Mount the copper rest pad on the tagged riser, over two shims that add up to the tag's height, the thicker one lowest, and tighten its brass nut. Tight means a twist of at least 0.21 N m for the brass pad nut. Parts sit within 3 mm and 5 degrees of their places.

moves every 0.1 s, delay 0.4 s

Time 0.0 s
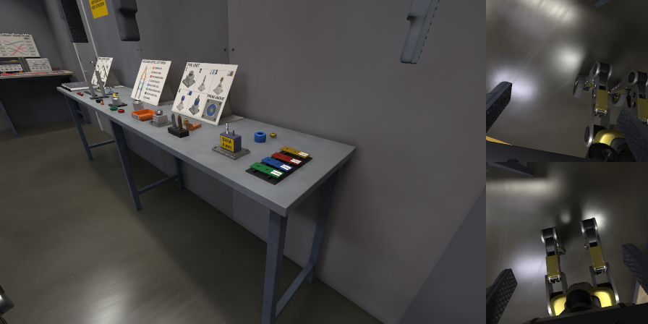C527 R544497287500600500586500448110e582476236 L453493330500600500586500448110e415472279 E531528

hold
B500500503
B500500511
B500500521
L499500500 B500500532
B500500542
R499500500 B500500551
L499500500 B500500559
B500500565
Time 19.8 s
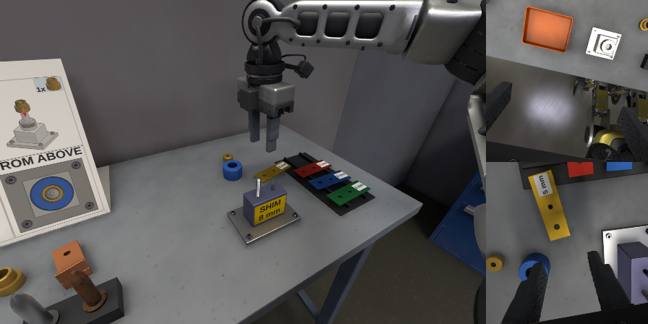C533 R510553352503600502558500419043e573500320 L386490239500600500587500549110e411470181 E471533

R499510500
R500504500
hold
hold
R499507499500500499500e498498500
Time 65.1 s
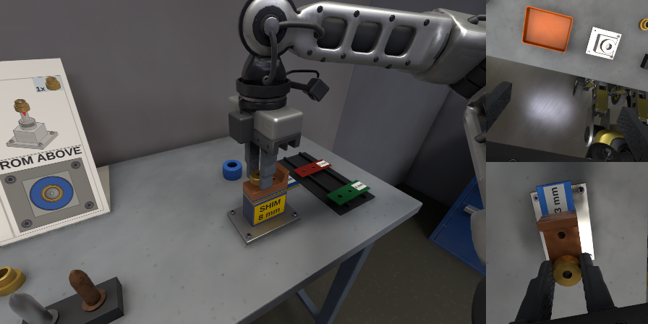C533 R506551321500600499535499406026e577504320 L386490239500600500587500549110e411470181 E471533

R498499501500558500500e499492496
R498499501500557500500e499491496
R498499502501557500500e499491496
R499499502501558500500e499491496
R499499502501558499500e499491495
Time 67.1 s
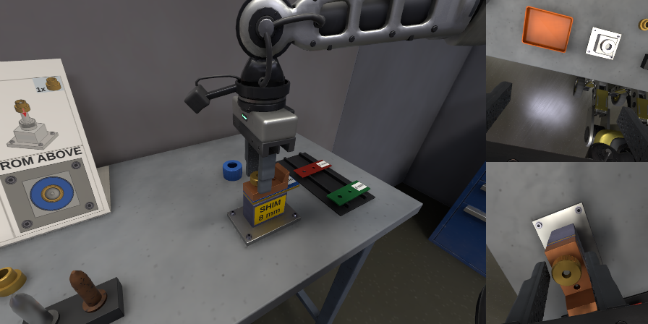C533 R505551321500600500459500591037e577491312 L386490239500600500587500549110e411470181 E471533

R500500500500442500500e500509505
R500500500500442500500e500510505
R500500500500442500500e500509505
R500500500500442500500e500508505
R500500500500442500500e500508504
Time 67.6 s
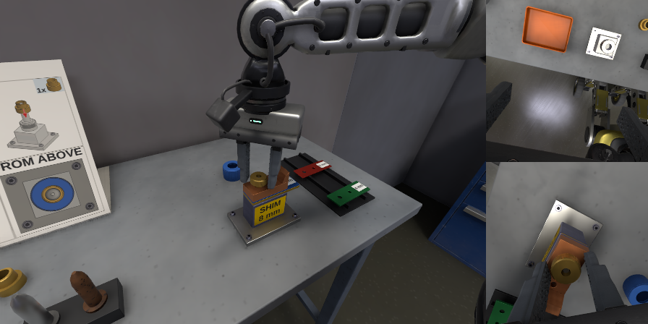C533 R505551321500600500403500525036e577495315 L386491239500600500587500549110e411470181 E471533

R500500500499442500500e500508504
R500500500499442500500e500508504
R499500500500442501500e500508504
R500501500500442501500e500508504
R500500500500442500500e500507503
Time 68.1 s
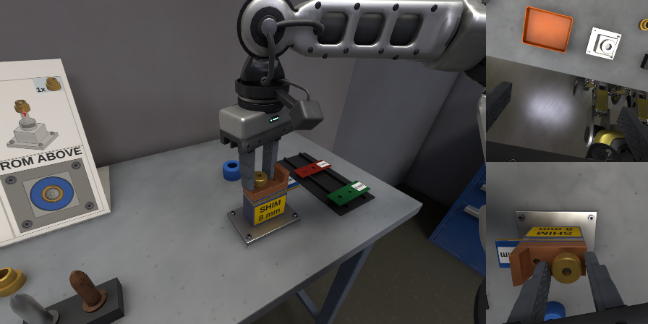C533 R505550321501600499442500418036e577500318 L386490239500600500587500549110e411470181 E471533

R500500500500442500500e499507503
R500500499500442500500e499507503
R500500500499442500500e499507503
R500500500499442500500e499507503
R500500500500442500500e499507503
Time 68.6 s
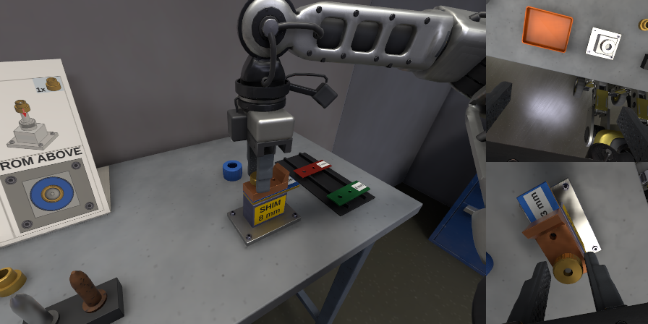C533 R505550321500600500547500412036e577504320 L386490239500600500587500549110e411470181 E471533

R500501500500442500500e499507503
R500501500500442500500e499506503
R500500500499443500500e499506503
R500500500499443500500e499506503
R500500500500446501500e499506502
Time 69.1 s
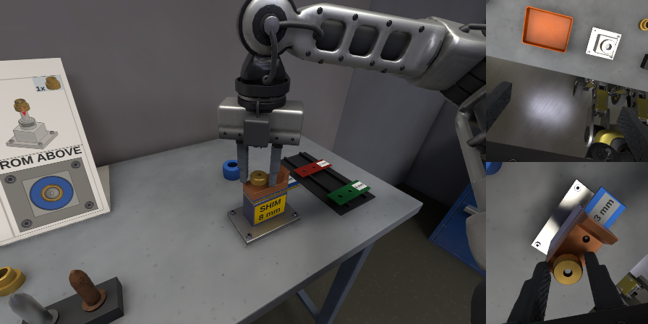C533 R505550321501600500600499501036e576508322 L386490239500600500587500549110e411470181 E471533

R500500500500466500500
R500500500500488500500
hold
hold
R500500500500505500464
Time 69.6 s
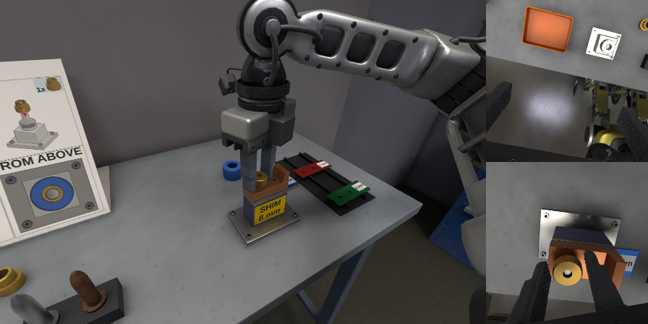C533 R505551321500600499558500581036e576511323 L386491239500600500587500549110e411470181 E471533

R500500500500513500500
R500500500500531500500
R500500500500548500500
R500500500500556499500e501492497
R500500500500558499500e501490496
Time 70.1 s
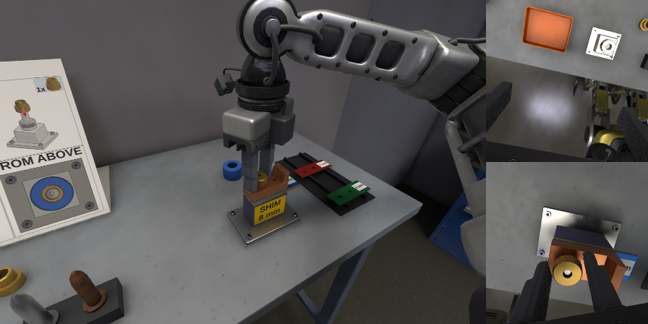C533 R505551321500600500561500579027e576511323 L386490239500600500587500549110e411470181 E471533

R500499500500558500500e501492497
R500499500500557500500e501493498
R499499500501557499500e500493497
R499499500500558499500e499493497
R499499500500558500500e500493497
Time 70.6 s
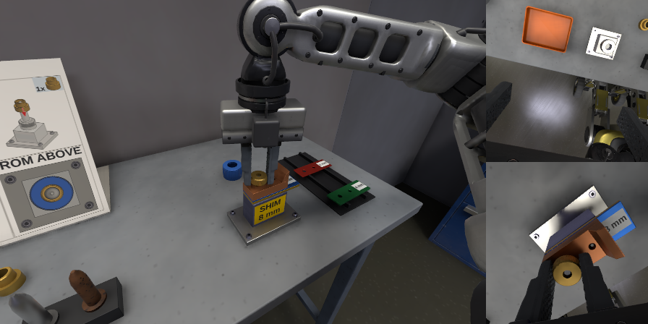C533 R506551321500600499599500487026e577508321 L386490239500600500587500549110e411470181 E471533

R499499500500558500500e500492497
R499499500500558500500e499492497
R499499500500558499500e499492497
R498499501500557499500e499491497
R498499501501557500500e499492496
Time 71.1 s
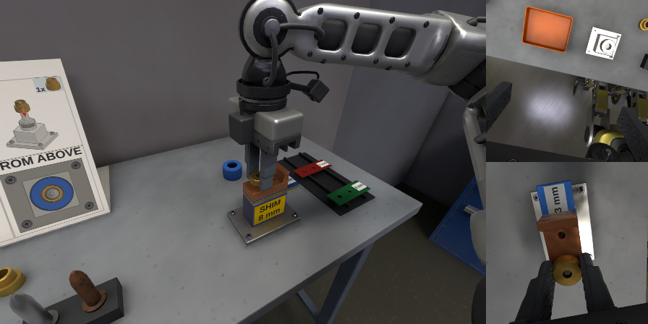C533 R506551321500600499545499411026e577505320 L386490239500600500587500549110e411470181 E471533

R498499501501558500500e500492496
R498499501501558500500e499491496
R498499501501558500500e499491496
R498499502501558500500e499491496
R499499502501558499500e499490495
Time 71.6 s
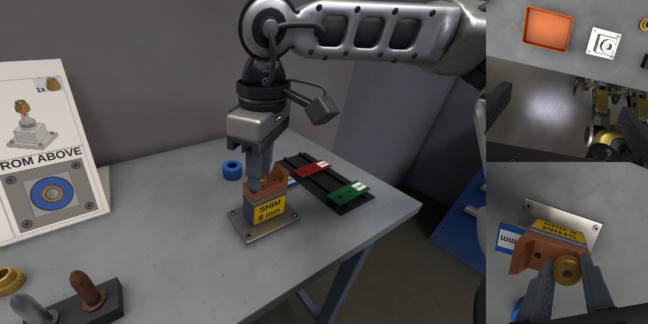C533 R506551320500600499442500419026e577501318 L386490239500600500587500549110e411470181 E471533

R499499502501558499500e498489495
R499499502501557499500e498489495
R499499502501557499500e498489494
R500499502500558499500e498489493
R500499502500554499500e498489494
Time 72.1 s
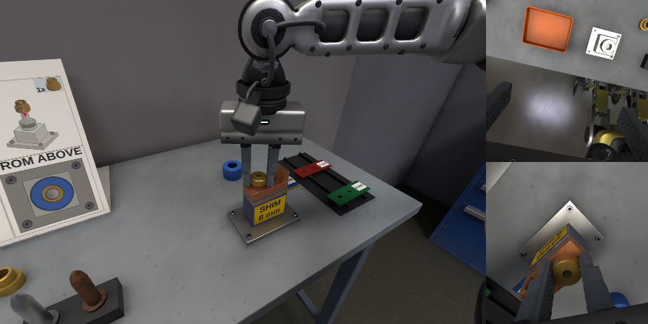C533 R505551320500600499403500525026e577495315 L386490239500600500587500549110e411470181 E471533

R500499501500534499500
hold
R500499501500502499500
hold
hold
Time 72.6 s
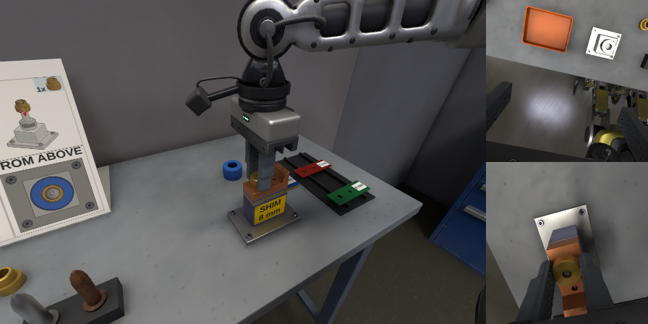C533 R505551321500600499463500593026e577491312 L386490239500600500587500549110e411470181 E471533

R500499501500496499514
R500499501500490500510
R500499501500472500500
R500500500500454500500
R500500500500446500500
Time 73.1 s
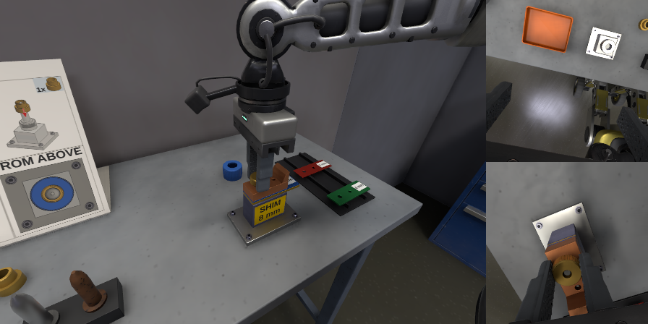C533 R505551321500600499463501593028e577491312 L386491239500600500587500549110e411470181 E471533

R500500500500445500500e500507505
R500500500500445500500e500506504
R500500500500445500500e500508504
R501500500500445500500e500509504
R501500500500445500500e501508504
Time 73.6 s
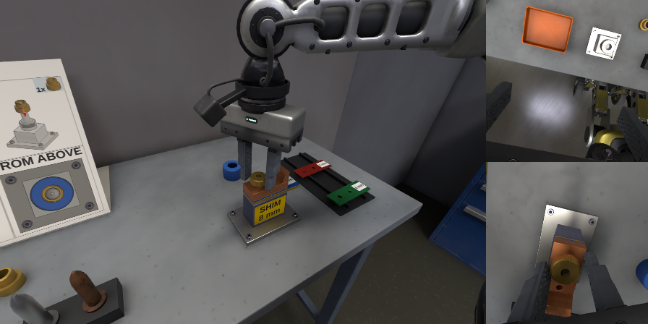C533 R505551321500600499408500538036e577495315 L386491239500600500587500549110e411470181 E471533

R500500500500445500500e500508504
R500501500500445500500e500508504
R500501500500445500500e500508504
R500500500499444501500e500507504
R500500500499444500500
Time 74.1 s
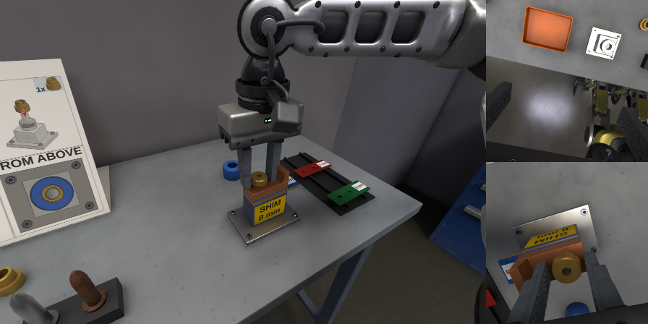C533 R505551321500600500420500440036e577499317 L386490239500600500587500549110e411470181 E471533

R500500500500445500500
R500500500500445500500
R500500500500445500500e500506502
R500500500499445501500e500504501
R500500499499445500500
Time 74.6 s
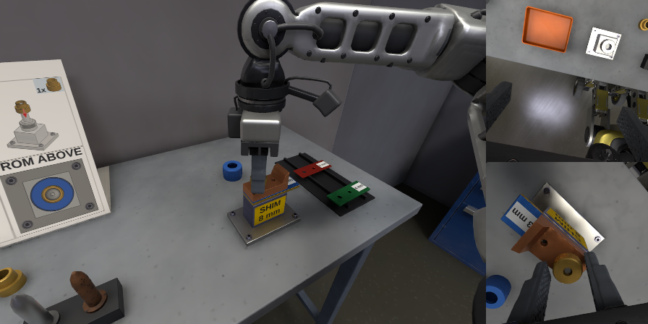C533 R505551321501600500512500401036e577504320 L386491239500600500587500549110e411470181 E471533

R500500500500445500500
R500500500500444500500
R500500500500444500500e500505502
R500500500500445500500e500504501
R500500500499445500500e500505502
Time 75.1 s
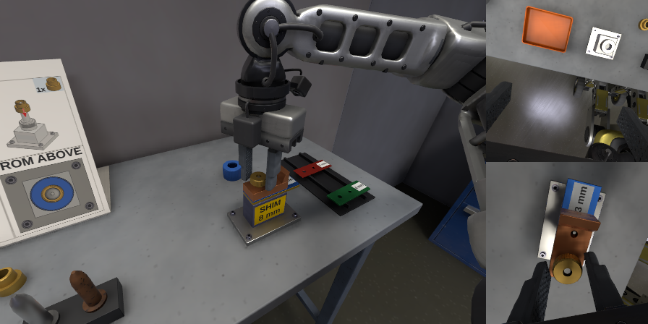C533 R505551321501600500592499461036e576507321 L386491239500600500587500549110e411470181 E471533

R500500501499445500500e499506503
R500500501500445501500e499506502
R500500500500449500500e499505502
R500500500500468500500
R500500500500488500500
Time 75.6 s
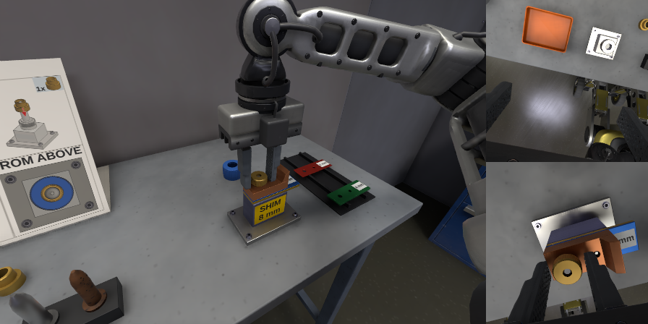C533 R505551321501600499580500560036e576510323 L386491239500600500587500549110e411470181 E471533

hold
hold
R500500500500506500464
R500500500500513500500
R500500501500531500500
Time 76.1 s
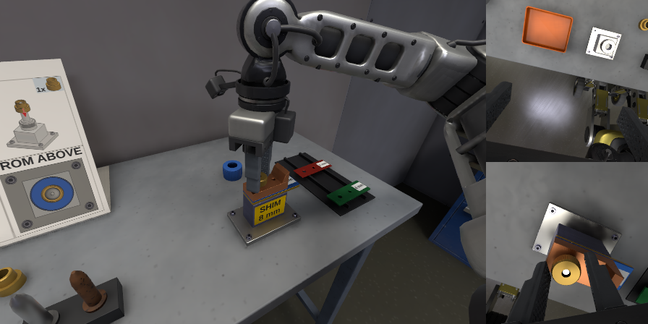C533 R505551321500600500541500591036e576512323 L386491239500600500587500549110e411470181 E471533

R500500501500548500500
R500500501500556499500e501492497
R500500500500558499500e501490496
R499500500501558499500e501492497
R499500500501557499500e500493498
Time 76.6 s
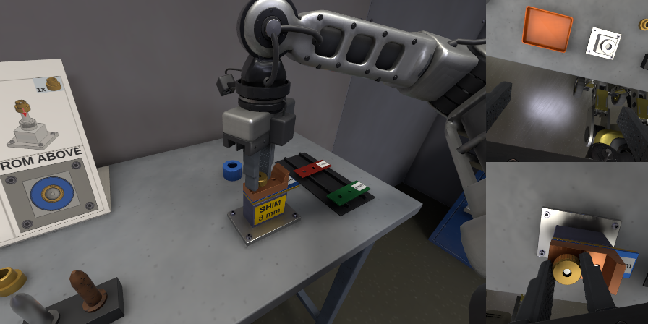C533 R505551321500600499576500565027e576511323 L386491239500600500587500549110e411470181 E471533

R499500500501557499500e500493498
R499500500500558500500e501493498
R499500500500558500500e500493497
R499500500500557499500e500492497
R499499500500557499500e500493497
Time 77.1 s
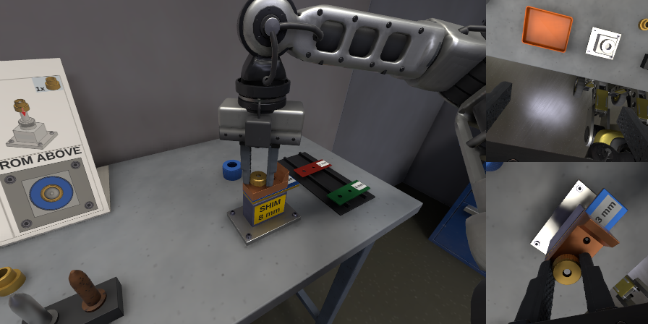C533 R505551321500600499593500463027e576507321 L386490239500600500587500549110e411470181 E471533

R499499500500557499500e500492497
R499499500500557499500e500492497
R499499501500558500500e500492497
R499499501501558500500e500492496
R499499501501557500500e500492496
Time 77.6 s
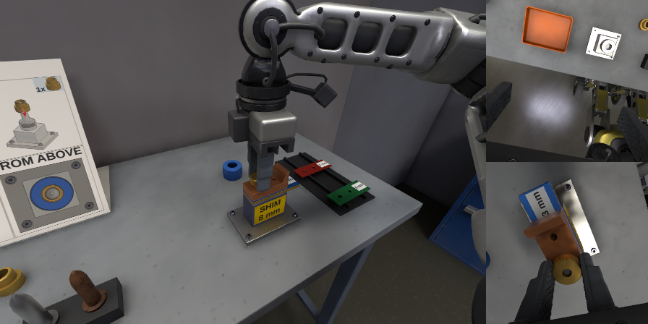C533 R506551321500600499510499401027e577503319 L386490239500600500587500549110e411470181 E471533

R499499501500557500500e500492496
R500499501500557499500e499490496
R499499501501558499500e499490495
R499499501501556499500e499491495
R499499501501546499500e499492496
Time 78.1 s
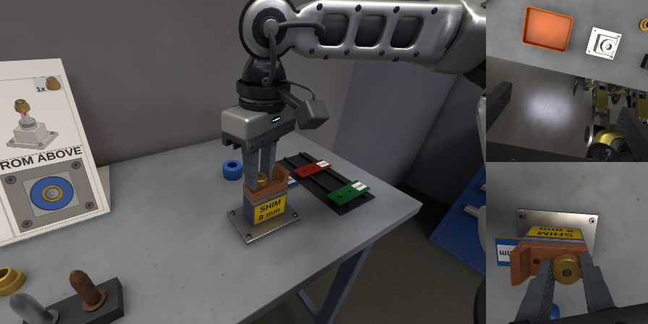C533 R505551320500600499417499444027e577499317 L386490239500600500587500549110e411470181 E471533

R500499501501535499500e499493497
R500499501500530499500e499493497
R500499501500529499500
R499499500500530500500
R499499500500530500500
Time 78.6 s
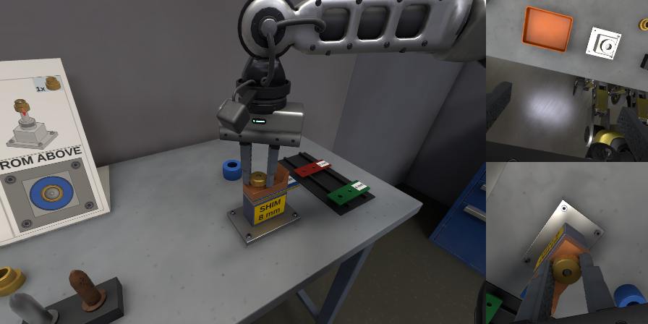C533 R505551320500600499405500532027e577495315 L386490239500600500587500549110e411470181 E471533

R499499500500531500500
R499499501501529500500
R499499501501518500500
R499499501500506500500
hold
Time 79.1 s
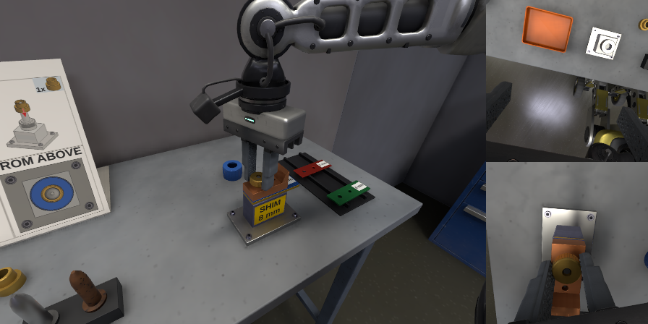C533 R505551321500600499436501577027e577493314 L386490239500600500587500549110e411470181 E471533

hold
R499499501500508500500
R499499501500516500500
R499499501500512500500
hold
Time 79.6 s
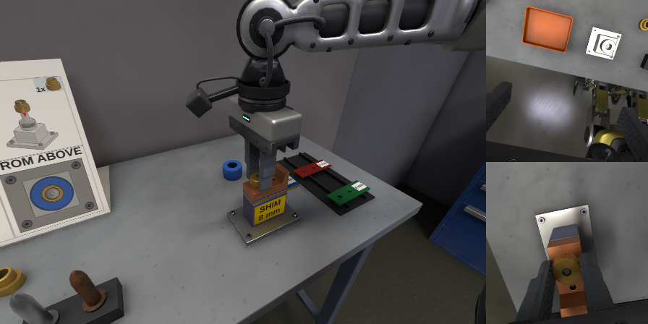C533 R505551321500600499449501586026e577492313 L386490239500600500587500549110e411470181 E471533

hold
R500499501500502500516
hold
hold
hold
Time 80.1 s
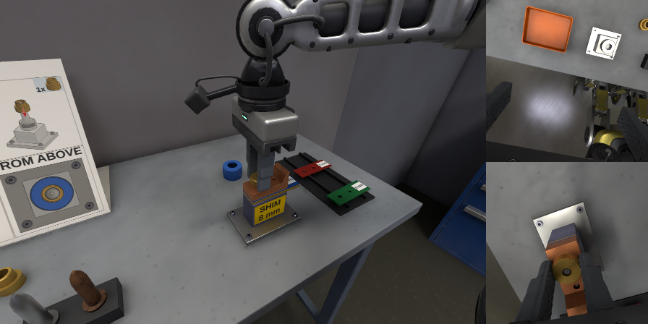C533 R505551321500600499462501592026e577491313 L386490239500600500587500549110e411470181 E471533

hold
hold
R500487500e500493495
R501472501
R506459502
R514453502
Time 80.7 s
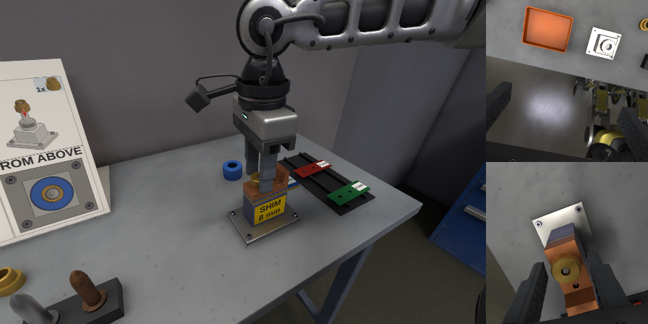C533 R505551321500600499463501593042e577491313 L386490239500600500587500549110e411470181 E471533

R526456505
R535466508
R534479508
R527490507
R515496504
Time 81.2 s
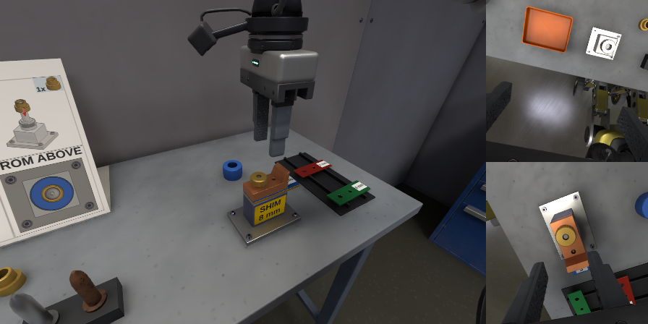C533 R510532322500600500463501593042e579487309 L386490239500600500587500549110e411470181 E471533

hold
hold
hold
hold
hold
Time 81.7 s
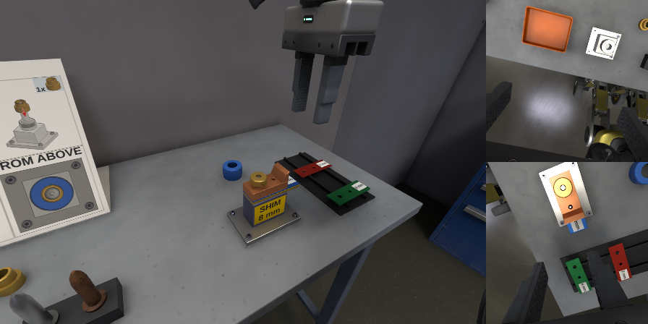C533 R523523325500600499463501593042e588492305 L386490239500600500587500549110e411470181 E471533

hold
hold
hold
hold
hold
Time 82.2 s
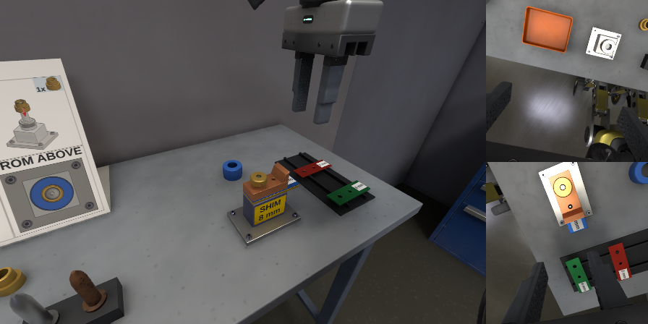C533 R523523325500600499463501593042e588492305 L386490239500600500587500549110e411470181 E471533

hold
hold
hold
hold
hold
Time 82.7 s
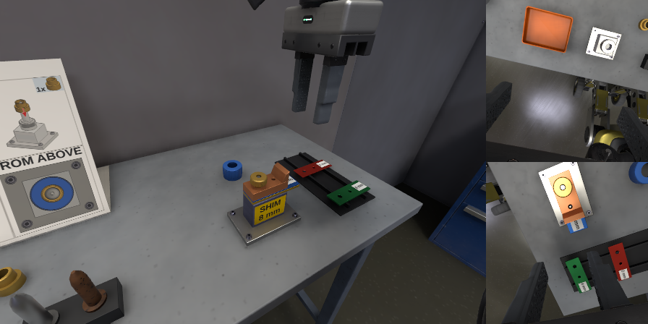C533 R523523325500600499463501593042e588492305 L386490239500600500587500549110e411470181 E471533

done
